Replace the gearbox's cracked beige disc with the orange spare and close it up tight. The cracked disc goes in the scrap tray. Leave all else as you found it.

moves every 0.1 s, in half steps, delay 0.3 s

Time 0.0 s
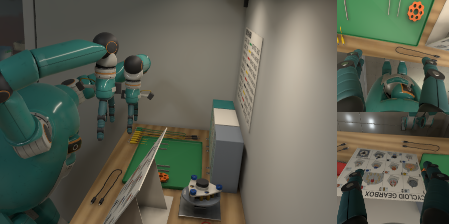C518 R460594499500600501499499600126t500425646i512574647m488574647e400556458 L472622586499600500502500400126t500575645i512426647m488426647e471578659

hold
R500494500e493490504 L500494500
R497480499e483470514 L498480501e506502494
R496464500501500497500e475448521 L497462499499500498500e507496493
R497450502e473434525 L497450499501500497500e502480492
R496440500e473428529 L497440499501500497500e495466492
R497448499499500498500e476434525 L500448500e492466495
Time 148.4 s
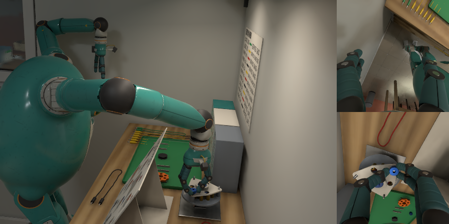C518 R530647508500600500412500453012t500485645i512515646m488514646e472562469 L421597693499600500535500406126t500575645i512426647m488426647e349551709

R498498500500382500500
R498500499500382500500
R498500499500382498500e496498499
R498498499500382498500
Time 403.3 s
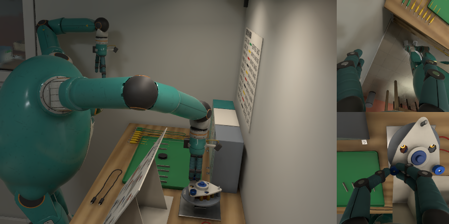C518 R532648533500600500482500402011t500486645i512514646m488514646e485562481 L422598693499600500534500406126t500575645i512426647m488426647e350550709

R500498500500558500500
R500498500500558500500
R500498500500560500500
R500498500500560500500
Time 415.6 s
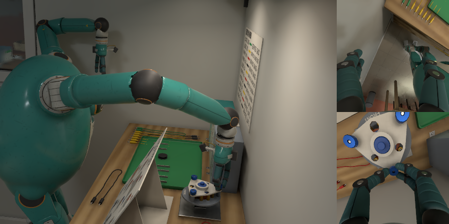C518 R552648517500600500558500581012t500485645i512513646m488514646e489559489 L422598693499600500534500406126t500575645i512426647m488426647e350550709

R500502498500500500500
hold
hold
hold
R500502498500496502500t500506498i500495498m500495498
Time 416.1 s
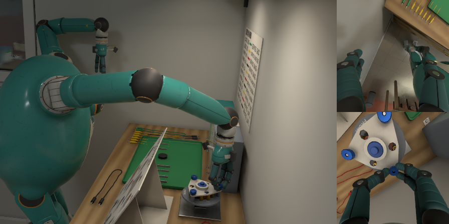C518 R552648517500600500566500575012t500485645i512513646m488514646e489558489 L422598693499600500534500406126t500575645i512426647m488426647e350550709

R500502498500486502500t500502499i500498499m500498499
R500502498500452500500t500499500i500501500m500501500
R501502498500414498500t500498500i500502500m500502500
R501502498500396500500t500497500i500503500m500503500
R502500500500394500500t500497500m500503500
R502498501500396500500e500504500
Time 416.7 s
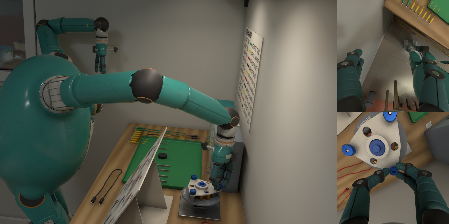C518 R552648517500600500545500589014t500484645i512515646m488515646e489560488 L422598693499600500534500406126t500575645i512426647m488426647e350550709

R502498501500394498500t500499500
R502500501500394498500t500499500i500502500m500501500
R500504502500396500500m500501500
R502500501500396500500i500502500m500501500
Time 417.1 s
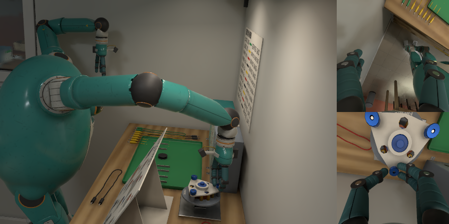C518 R552647517500600500468500595020t500481645i512517646m488518646e489561488 L422597693499600500534500406126t500575645i512426647m488426647e350550709

R502498501500394500500t500499500m500501500
R500498502500394500500e500502500
R499500502500394500500
R499500504500394498500
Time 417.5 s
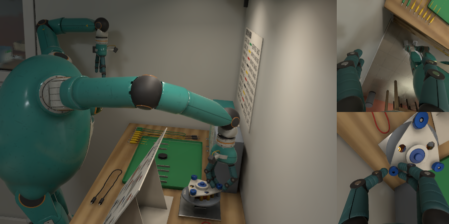C518 R553648518500600500410500544022t500480645i512519646m488519646e489564487 L422598693499600500534500406126t500575645i512426647m488426647e350550709

R499502502500396498500
R500500500500396500500
R498500500500402500500e502502500
R498500500500438500500
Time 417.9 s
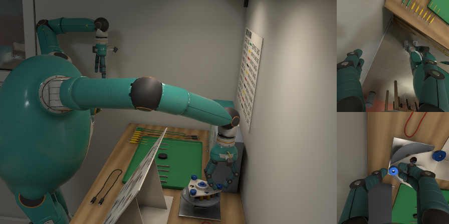C518 R553648518500600500406500467023t500479645i512520646m488520646e489565486 L422598693499600500534500406126t500575645i512426647m488426647e350550709

R500500502500478500500
hold
hold
hold
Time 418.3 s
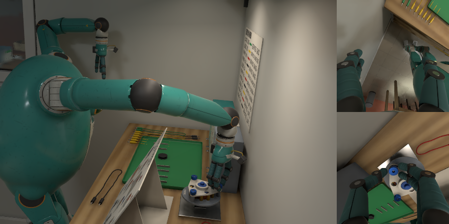C518 R552648518500600500438500421023t500479645i512520646m488520646e489565486 L422598693499600500534500406126t500575645i512426647m488426647e350550709

R500500500500504500500t500507500i500496500m500496500
R500500500500506500500t500509500
R500500500500508500500t500503500i500496500
R500500500500514500500t500498500i500495500m500496500
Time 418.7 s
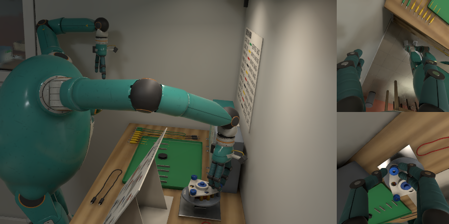C518 R552648518500600500438500422022t500480645i512519646m488519646e489565486 L422598693499600500534500406126t500575645i512426647m488426647e350550709

R502500500500548500500i500501500m500496500
R502500500500584500500t500499500i500501500m500495500
R502500500500600500500t500503499i500498499m500499499
R502500500500604500500t500507498i500494498m500496498e501490506
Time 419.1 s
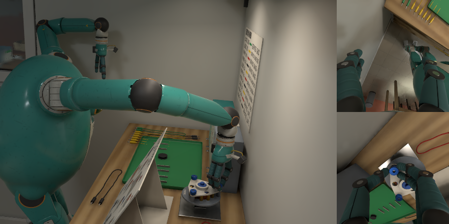C518 R553648518500600500424500435016t500482645i512516647m488515647e489565486 L422598693499600500534500406126t500575645i512426647m488426647e350550709

R502500500500604500500t500511496i500491497m500493497
R501500498500604500500
R500500498500604500500i500492497
R500500498500606500500t500507498
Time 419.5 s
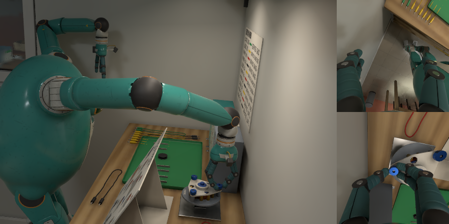C518 R553648518500600500400500505013t500485644i512515646m488515646e489563487 L422598693499600500534500406126t500575645i512426647m488426647e350550709

R498500499500604500500t500508497e499488504
R498500499500604500500
R498500499500604502500
R498500499502604501500
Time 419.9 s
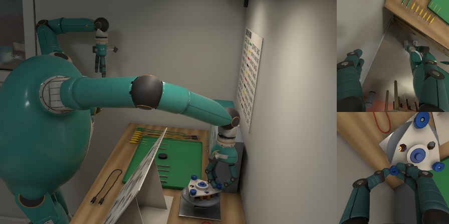C518 R553648517500600500433500575012t500485645i512515646m488514646e489562488 L422597693499600500534500406126t500575645i512426647m488426647e350550709

R498500500500604500500
R498500500500606500500
R498500500500606500500e499486506
R498500500500598500500
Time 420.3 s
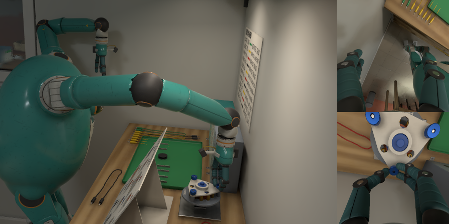C518 R552648517500600500505500600012t500485645i512515646m488514646e489561488 L422598693499600500534500406126t500575645i512426647m488426647e350550709

R498500500500560500500
Rt500507497i500494498m500495498
Rt500506498i500495499m500496499
hold
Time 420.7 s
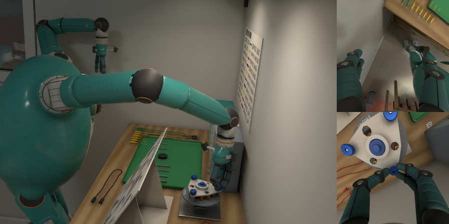C518 R552648517500600500565500576012t500485645i512515646m488514646e489559489 L422598693499600500534500406126t500575645i512426647m488426647e350550709

Rt500504499i500496499m500497499
R500500502500498500500t500502499i500498499m500499499
R500500500500488500500t500499500i500501500m500501500
R500500500500452500500t500498500i500502500m500502500
R502500500500414500500t500497500i500503500m500503500
R502500500500398500500
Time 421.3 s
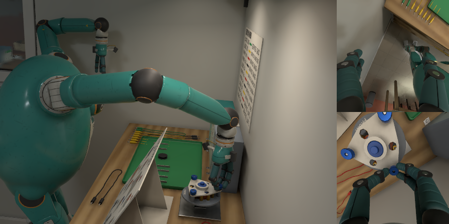C518 R552648517500600500564500576014t500484645i512515646m488515646e489559489 L422598693499600500534500406126t500575645i512426647m488426647e350550709

R502500500500396500500
R502500500500396500500t500499500m500502500
R502500501500394498500t500499500i500501500m500502500e502502501
R502500501500394498500t500498500i500501500
